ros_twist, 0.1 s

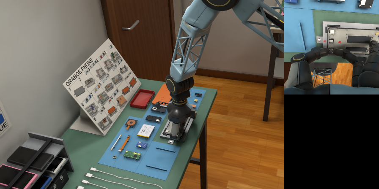R 663 -142 24, 7 -3 -100, -4 -100 3, 11, tips 0 -20 158, 30 115 164, 0 15 160, -30 115 164. Camera 310 883 1034, 36 -73 -59, -93 -36 -12

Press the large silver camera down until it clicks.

twist: {linear: {x: 0.001, y: -0.001, z: 0.018}, angular: {x: 0.00, y: 0.00, z: 0.00}}
gripper: {position: 0.013}
thumb: {thumb_x: 0.000, thumb_y: 0.013, thumb_z: 0.001}
index: {index_x: 0.000, index_y: 0.030, index_z: -0.030}
middle: {middle_x: 0.000, middle_y: 0.000, middle_z: 0.000}
ring: {ring_x: 0.000, ring_y: 0.040, ring_z: -0.020}
